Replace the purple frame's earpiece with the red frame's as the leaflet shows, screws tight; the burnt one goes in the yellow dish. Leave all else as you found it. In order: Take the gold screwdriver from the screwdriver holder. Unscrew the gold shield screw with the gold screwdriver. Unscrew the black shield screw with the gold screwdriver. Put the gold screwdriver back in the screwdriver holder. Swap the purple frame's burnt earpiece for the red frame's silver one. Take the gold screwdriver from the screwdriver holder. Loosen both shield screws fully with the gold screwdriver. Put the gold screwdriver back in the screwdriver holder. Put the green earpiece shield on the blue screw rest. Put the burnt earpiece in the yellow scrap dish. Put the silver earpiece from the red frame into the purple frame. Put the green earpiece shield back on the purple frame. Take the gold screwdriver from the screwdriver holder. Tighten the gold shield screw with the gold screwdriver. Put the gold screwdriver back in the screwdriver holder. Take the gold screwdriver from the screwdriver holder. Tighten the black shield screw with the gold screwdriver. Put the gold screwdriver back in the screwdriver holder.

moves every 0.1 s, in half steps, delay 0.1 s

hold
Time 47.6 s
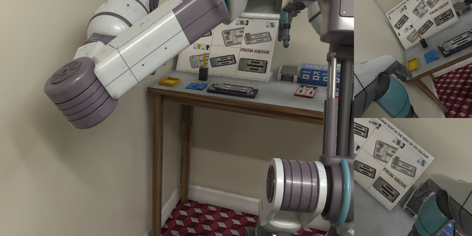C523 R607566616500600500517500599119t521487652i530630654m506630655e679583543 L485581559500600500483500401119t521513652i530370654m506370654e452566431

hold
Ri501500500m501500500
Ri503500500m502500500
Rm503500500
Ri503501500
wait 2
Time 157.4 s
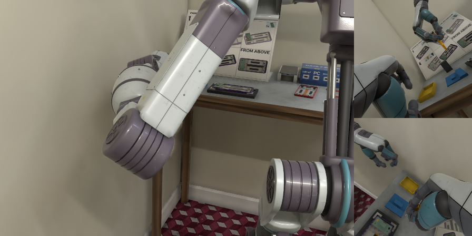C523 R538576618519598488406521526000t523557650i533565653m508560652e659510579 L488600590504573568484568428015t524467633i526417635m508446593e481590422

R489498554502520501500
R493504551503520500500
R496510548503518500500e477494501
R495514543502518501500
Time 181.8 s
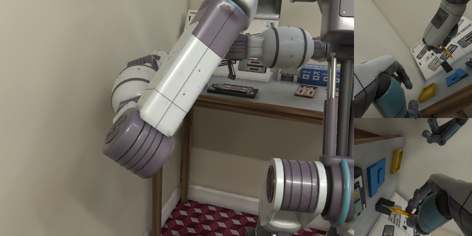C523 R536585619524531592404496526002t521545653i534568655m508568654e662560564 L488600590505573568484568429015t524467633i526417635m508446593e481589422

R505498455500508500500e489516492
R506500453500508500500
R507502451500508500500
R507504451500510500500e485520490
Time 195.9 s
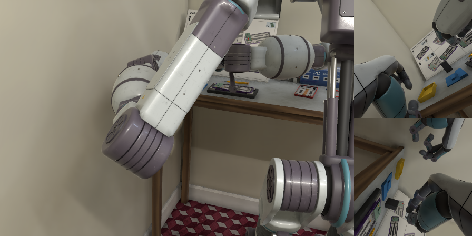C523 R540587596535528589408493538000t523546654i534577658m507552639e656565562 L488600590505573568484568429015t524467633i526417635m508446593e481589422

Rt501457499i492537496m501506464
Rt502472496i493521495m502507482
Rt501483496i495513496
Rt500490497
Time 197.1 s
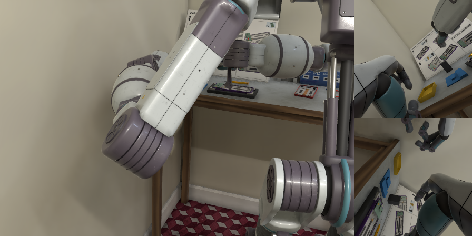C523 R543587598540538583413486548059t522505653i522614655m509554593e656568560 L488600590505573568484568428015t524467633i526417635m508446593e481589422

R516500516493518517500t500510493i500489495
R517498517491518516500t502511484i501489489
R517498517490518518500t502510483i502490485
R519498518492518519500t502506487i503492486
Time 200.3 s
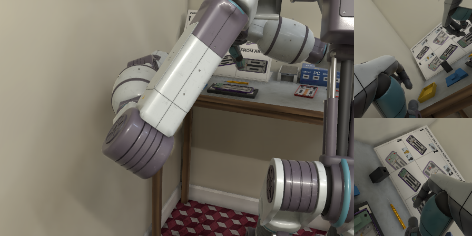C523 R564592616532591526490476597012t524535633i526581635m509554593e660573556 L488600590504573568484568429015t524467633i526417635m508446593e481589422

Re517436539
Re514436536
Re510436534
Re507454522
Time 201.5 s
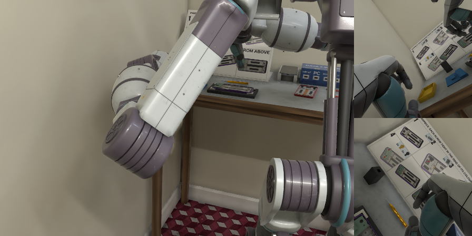C523 R566593619525595517502482598009t524537633i526579635m509554592e665557565 L488600590505573568484568428015t524467633i526417635m508446593e481589422

R517520517491520520500e513524485
R517528517492518519500
R517532517493516517500
R519534515492516514500
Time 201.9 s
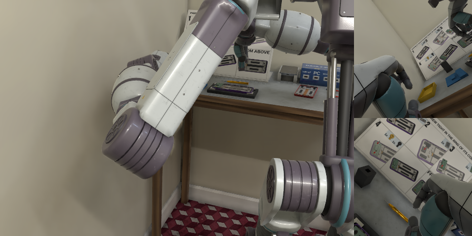C523 R569598622512599508518490598010t524537633i526580636m509554593e668563561 L488600590505573568484568428015t524467633i526417635m508446593e481589422

R517534514494514513500
R514534512495512511500
R515538510496510509500
R513538509497508508500e510516485
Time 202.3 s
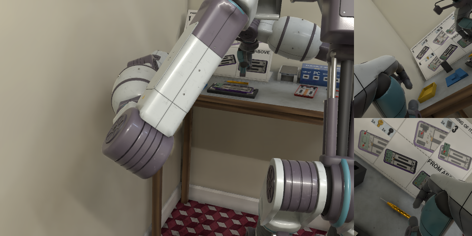C523 R573606624504600502528498596010t524537633i526580636m509554593e670569557 L488600590505573568484568428015t524467633i526417635m508446593e481589422

R510538507498506506500
R507522505
hold
hold
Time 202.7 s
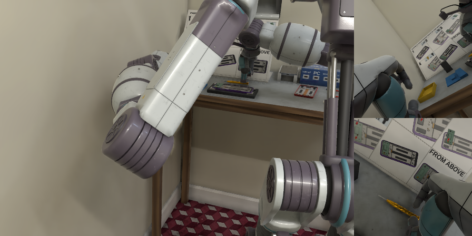C523 R574612626500600500532500595010t524537633i526580636m509554593e671572554 L488600590505573568484568428015t524467633i526417635m508446593e481589422

hold
hold
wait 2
R501500498
hold
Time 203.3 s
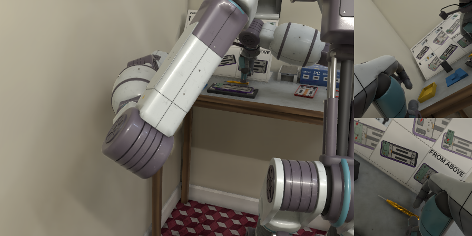C523 R574612626500600500532500595010t524537633i526580636m509554593e671572554 L488600590505573568484568428015t524467633i526417635m508446593e481589422

hold
hold
R499508502t500501500i500499500
R500514503
R500514503
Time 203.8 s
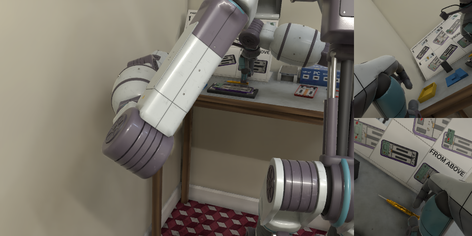C523 R574613626500600500532500595010t524537634i526579636m509554593e671572554 L488600590504573568484568428015t524467633i526417635m508446593e481589422

R502510501
R500508500
hold
hold
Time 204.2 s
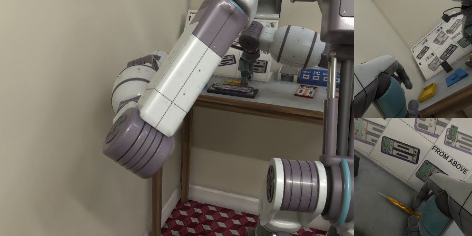C523 R574615626500600500532500595009t524537633i526579636m509554593e671573553 L488600590505573568484568429015t524467633i526417635m508446593e481589422

Rt500501500i500498500
Rt500504500i501495500
hold
Rt500504500i501495500
Rt500503500i500495500
Rt500503500i500495500
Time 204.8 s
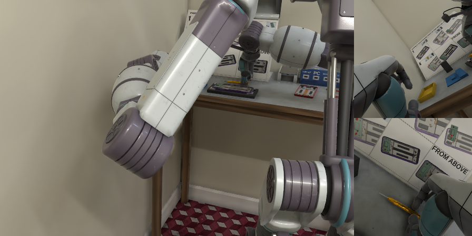C523 R574615626500600500532500595003t524541634i527574635m509554593e671573553 L488600590505573568484568428015t524467633i526417635m508446593e481589422

Rt500503500i500495500
Rt500504500i501495500
Rt500501499i500498499
Rt501506496i501494496m500500497
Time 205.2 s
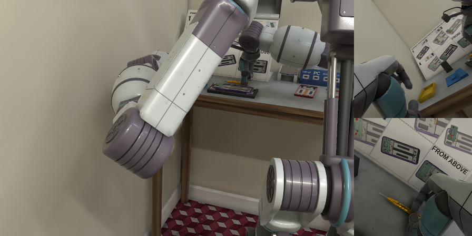C523 R574615626500600500532500595000t524544634i527568636m509554593e671573553 L488600590505573568484568429015t524467633i526417635m508446593e481589422

Rt501511493i502490493m500499496
Rt502513493i503489493
Rt502513494i503488493m500500496
Rt502512495m500500496
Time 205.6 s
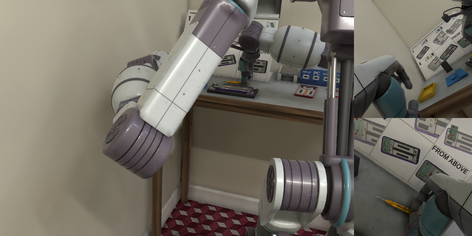C523 R574615626500600500532500595000t524546632i529567635m509554589e671573553 L488600590505573568484568428015t524467633i526417635m508446593e481589422

R500496500i498489494m500500496
R500494500m500500496
R500490500t504512494i495490494m500500496
R498486499
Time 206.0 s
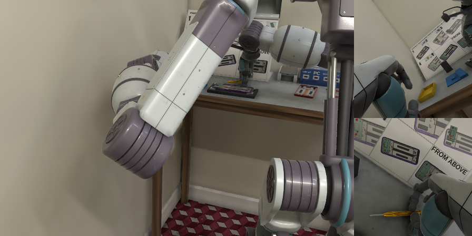C523 R574614626500600500532500595000t522547632i533566634m509554584e671573554 L488600590505573568484568429015t524467633i526417635m508446593e481589422

R500484500i498488493m500500497
R500484500
R500484500t505513494m500501498
R500486500e504490508
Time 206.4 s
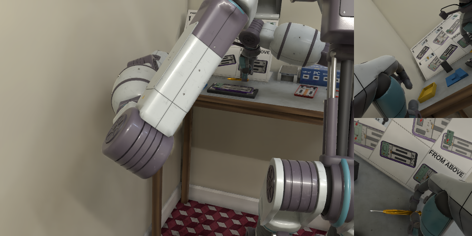C523 R574611626500600500532500595000t523547632i534565635m509554580e671572554 L488600590505573568484568429015t524467633i526417635m508446593e481589422

R502492501m500502499
R502496501
hold
Rt506513493i496488492
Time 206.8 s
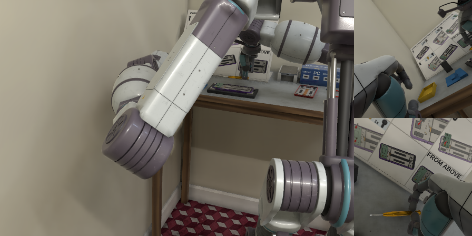C523 R575609626500600500532500595000t523547633i534565635m509556579e672571555 L488600590505573568484568428015t524467633i526417635m508446593e481589422

R500502500
R500508500
R500514500
R500516500t506513493i500488493
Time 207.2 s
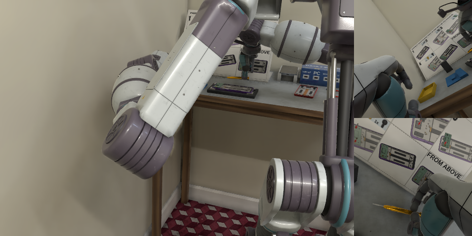C523 R575610626500600500532500595000t524546633i530566635m509556579e672571555 L488600590505573568484568429015t524467633i526417635m508446593e481589422

R500516500
R500514500
R500512500
hold
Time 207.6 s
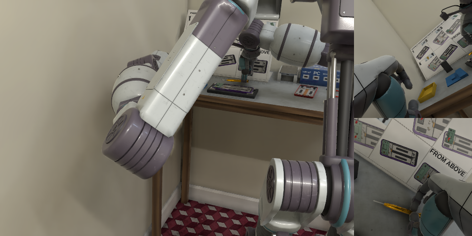C523 R575613626500600500532500595000t525546633i530566635m509556579e672573554 L488600590505573568484568428015t524467633i526417635m508446593e481589422

R498504499
hold
hold
Rt506512494i500489493
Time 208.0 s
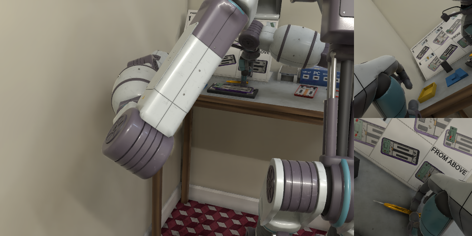C523 R574614626500600500532500595000t525546633i530566635m509556579e671573554 L488600590505573568484568428015t524467633i526417635m508446593e481589422

R502500501t505510495i499490494m500500499
Rt504509496i498492495
Rt503508496
Rt502507496i501494496
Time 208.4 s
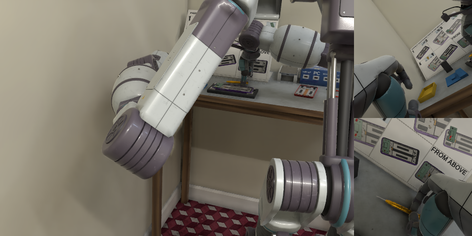C523 R575614626500600500532500595000t526546633i528567636m509556578e671573554 L488600590505573568484568429015t524467633i526417635m508446593e481589422

Rt501507497
Rt501506497i501495497
R500494500
R500488500
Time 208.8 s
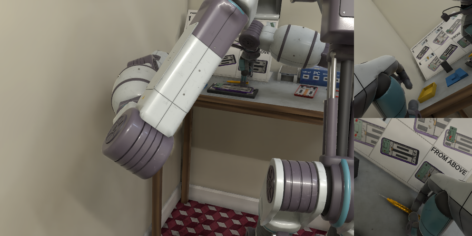C523 R575614626500600500532500595000t526545633i528567636m509556578e672573554 L488600590505573568484568428015t524467633i526417635m508446593e481589422

R498480499500498497500
R495476497502494494500
R495470497504492491500e497476518
R495466497505492489500
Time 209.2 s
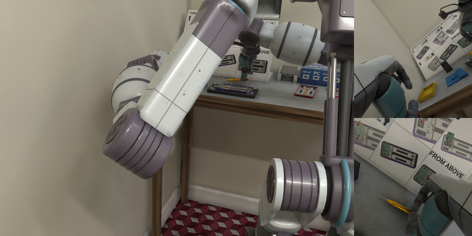C523 R574610626502600501530499595000t526545633i528567636m509556578e671571555 L488600590504573568484568429015t524467633i526417635m508446593e481589422

R495464497506492487500
R492468494506490485500
R489468492507488483500
R488470489507488483500
